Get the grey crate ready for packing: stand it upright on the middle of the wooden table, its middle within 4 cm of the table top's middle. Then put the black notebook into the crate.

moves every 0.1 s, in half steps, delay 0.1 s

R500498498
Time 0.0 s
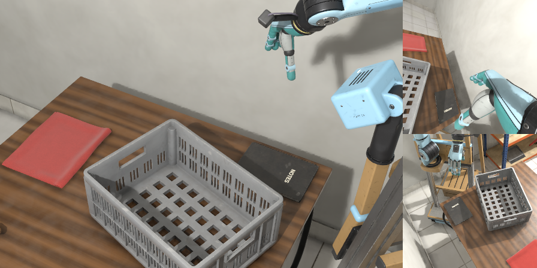C542 R548692518500600500471500596096t515488623i521606624m504606625r487607622l472604602e653622486

R493504493498494500500t500501500i500499500m500499500r500499500
R482512487496486501500t500501500r500499500
R466524475494476503500t500502500r500498500l500498501
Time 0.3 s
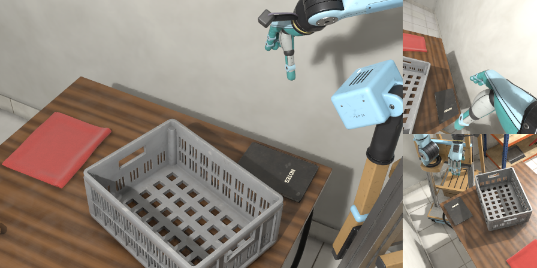C542 R548693517500600499470500595096t515489623i521605624m504606625r487606622l472604602e652622486

R452536465492464503500t500503501i500498501m500496500r500497500l500497502
R441542459490456504500t500502501
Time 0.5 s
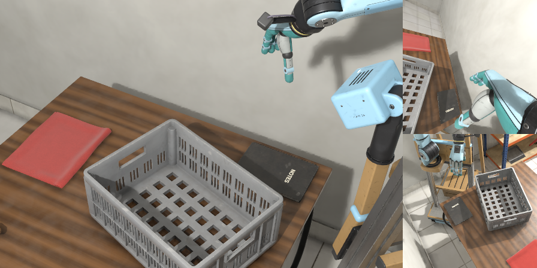C542 R544696515499600497461502592096t515490623i521604624m504605625r487604622l472603603e651621486

R436546455488452502500t500502501i500497501m500499500r500500499l500502499
R434548454488452502500t500502500i500497500m500498500r500498500l501500500
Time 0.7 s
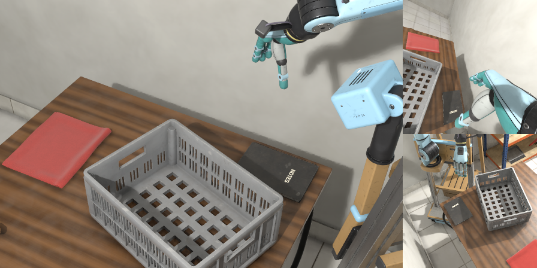C542 R540698512499600495452504588096t515491624i521603625m504602625r488603622l472602604e648621487

R434548454488452502500t500505501i500499500m500499500r500496500l500497501
R432548454488452502500t500513502i500496501m500496500l500496502
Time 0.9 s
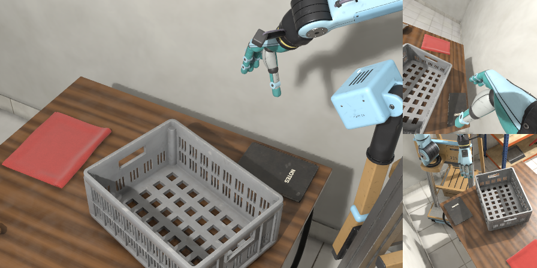C542 R535702508500600492441507580093t515493624i521600625m504602625r487603621l472603603e644621487

R432546454488452502500t500502500i500498500l500499501
R432546454488450500500t500501500m500499500r500498500
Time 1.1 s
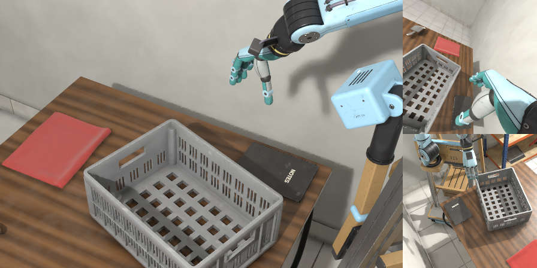C542 R528707504502599488428510569084t515500626i521598626m504599625r488599622l472600605e639621488

R432546454488450500500t500505500i500496500m500498500r500496500l500498501
R432546454488450498500t500498499i500500499r500498500l500499500
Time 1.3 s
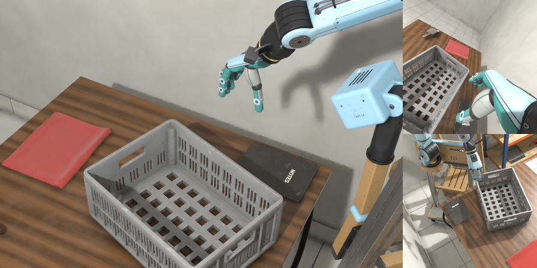C542 R523711500505599485419513558085t515499625i521598626m504599625r488598621l472599605e633622488

R432548456488452498500t500499499i500499500m500499500r500498500l500498501
R432546454489452496500t500506500i500495500m500496500r500498500l500498501
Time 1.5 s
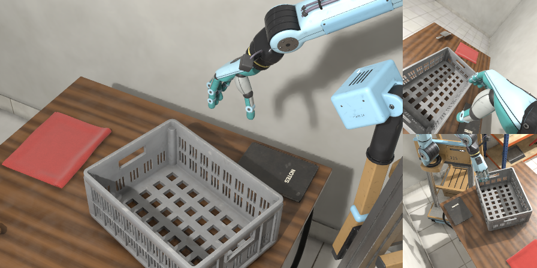C542 R519714497507598483414514549082t515500625i521596625m504598625r488597621l473597606e627623489

R432546456489452496500t500500499i500498500m500498500
R432546454489450496500t500502500i500496500m500495500r500497500l500498501
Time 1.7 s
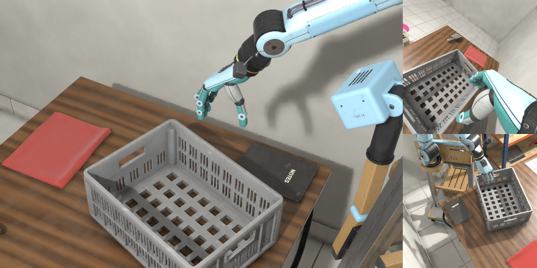C542 R513718493511598481409517537078t515502625i521594626m504596625r488595621l473596607e620624490

R432548454489452496500t500504500i500498500m500498500r500496500l500497501
R432548454489452494500t500514501i500493501m500496500
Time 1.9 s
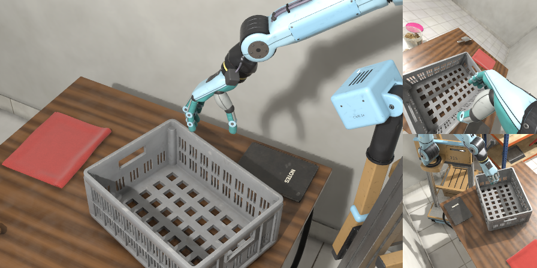C542 R508722490515597481405519523077t515501624i521593625m504594625r488594621l473595607e612626493

R432548452491452493500t500502500i500498500
R432546452491450493500i500501500m500499500r500497500l500499501
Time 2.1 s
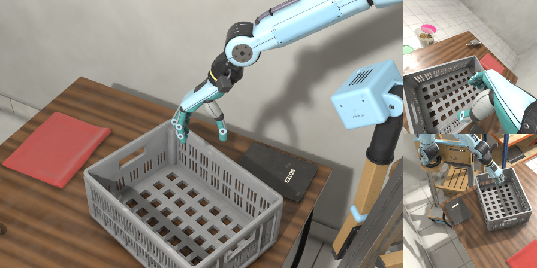C542 R503726486520596480403522510067t515509625i521589626m504593625r488592621l473592608e604630495

R432546452491450493500t500501500i500499500m500498500r500496500l500498501e398554532
R434546452491452491500t500499500i500500499r500498500l500497501
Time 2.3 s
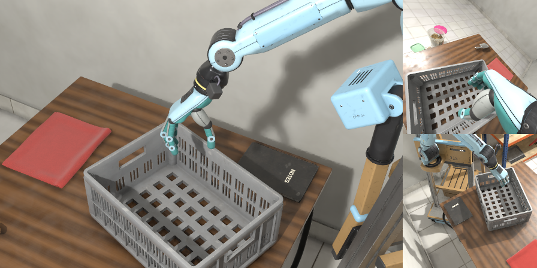C542 R497729482524595481403524496070t515506625i521590626m504592625r488590621l472592608e596634498

R434546452493452491500t500501500i500497500m500495500r500498500
R434546452494452491500t500500499i500497500m500495500r500498500l500498500
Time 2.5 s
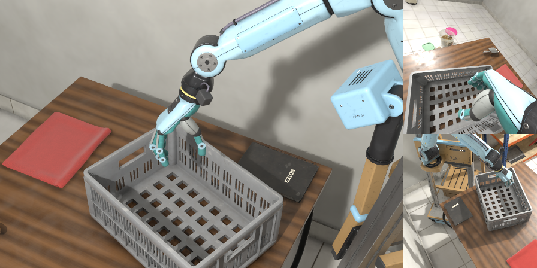C542 R492733479529594483405526482067t515508625i521589625m504590625r488588621l473590609e587639500

R434546454494452491500t500505500m500498500r500496500l500498500
R434546452494452491500t501516499i500492500m500497500l500497500
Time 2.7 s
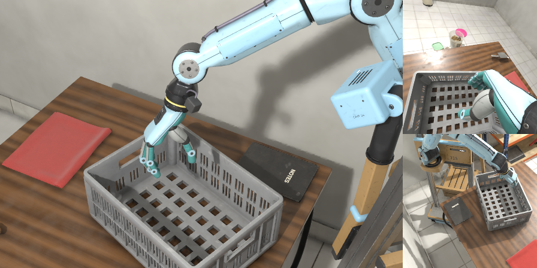C542 R487737475534593486409528469064t515508624i521587626m504587625r488587621l473588609e578645502

R436546451496452490500t500501500i500498500m500497500
R436546451496452490500t500499500i500501500m500499500r500498500l500498500
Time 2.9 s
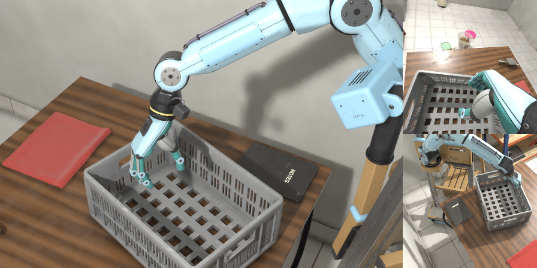C542 R480742470539591490417531454052t516517624i521582626m504585625r488585621l473586609e570653502

R436546451498452490500t499495500i500499500m500496500r500497500l500498500
R443544456498456490500
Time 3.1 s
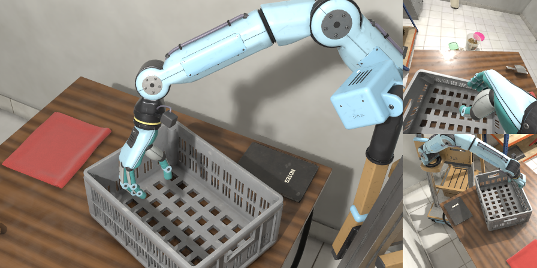C542 R476744468542591494423532445057t515512625i521585626m504585625r488584621l473585609e562662501

R451536461499462492500
R467524473499474494500
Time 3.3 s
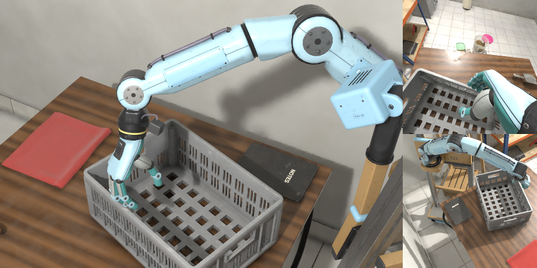C542 R470749464546589500433535434055t515512624i521582626m504582625r488582621l473584609e555671499

R483512484
R495504495500494498500
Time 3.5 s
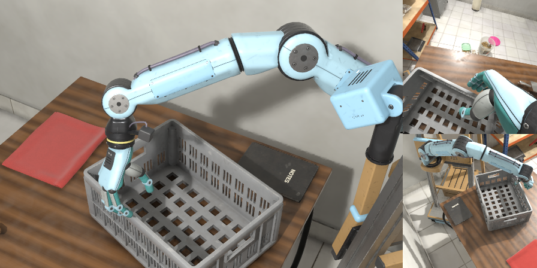C542 R468750462547588503437535431054t515512624i521582626m504582625r488582621l473584609e552677497

hold
hold
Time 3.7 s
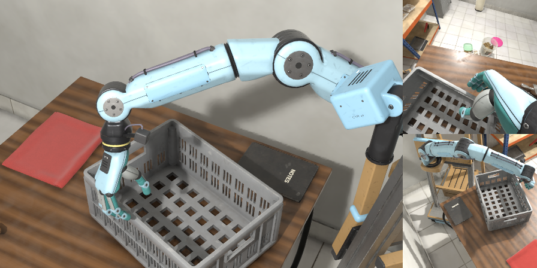C542 R468750462547588503438535430054t515512624i521582626m504582625r488582621l473584609e551677497

hold
hold
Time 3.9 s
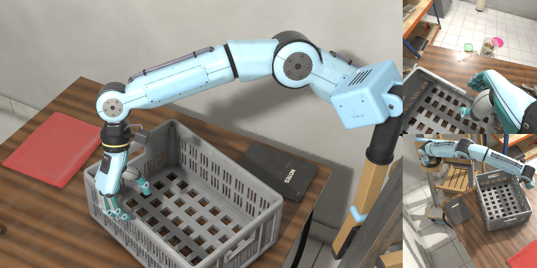C542 R468751462547588503438536430054t515512624i521582626m504582625r488582621l473584609e551677497

R502498498
R502496498
R504496499
R504494499
hold
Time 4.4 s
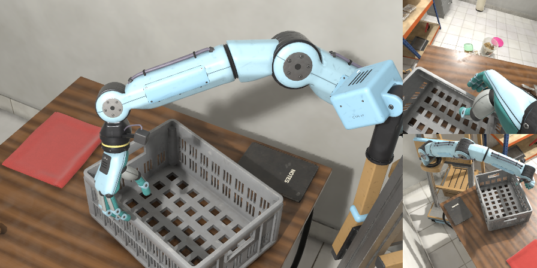C542 R468750462547588503438536430054t515512624i521582626m504582625r488582621l473584609e551677497

hold
hold
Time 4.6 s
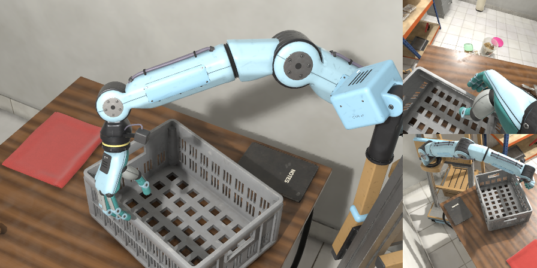C542 R468750462547588503438536430054t515512624i521582626m504582625r488582621l473584609e551677497

R502514498t500502500i500498500m500498500r500498500l500498500
R504530497t500505500i500497500m500499500r500495500l500495500
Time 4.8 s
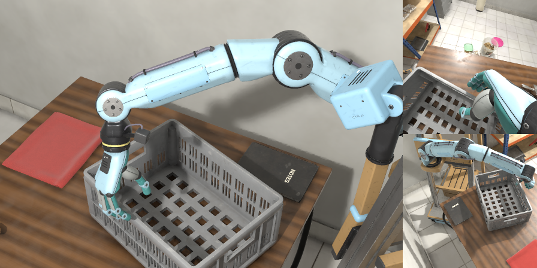C542 R468750462547588503438535430054t515512624i521581626m504581625r488582621l473584609e551677497

R503554495t501517498i500491499m500495499r500495500l500495500
R503568495t500502500i500498500m500497500r500498500l500498500
